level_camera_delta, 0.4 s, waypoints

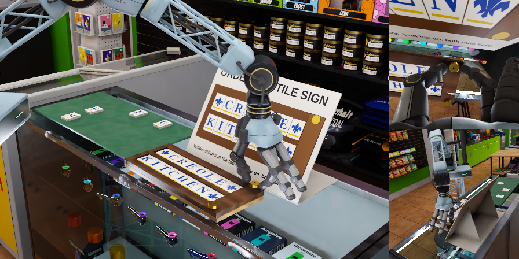R 160 624 1157, 1 100 -1, 74 -1 -67, 29, tips 0 -27 176, 30 118 163, 0 25 178, -30 124 158. Camera 678, 0 39 92, 100 -1 0

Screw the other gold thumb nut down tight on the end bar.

R500502501500489500490t500505500i500507494m500495500r500500500
